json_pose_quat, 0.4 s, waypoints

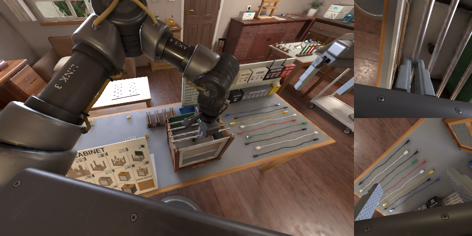R 520 -361 1233, 0 0 -100, 0 100 0, 110. L 412 -32 1020, 0 0 -100, 89 45 0, 9. Base. Head 12 50. Camera 125 16 1455, 63 13 -77, 21 -98 0
{"right": {"position": [0.520, -0.361, 1.233], "rotation": [0.000, 0.000, -1.000, 0.000], "gripper": 0.110}, "left": {"position": [0.412, -0.032, 1.020], "rotation": [0.000, 0.522, 0.853, 0.002], "gripper": 0.009}, "base": [0.000, 0.000, 0.000], "head": [0.207, 0.874]}

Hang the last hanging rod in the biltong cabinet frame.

{"right": {"position": [0.520, -0.361, 1.232]}, "left": {"position": [0.411, -0.032, 1.004], "rotation": [0.001, 0.522, 0.853, 0.001], "gripper": 0.000}}
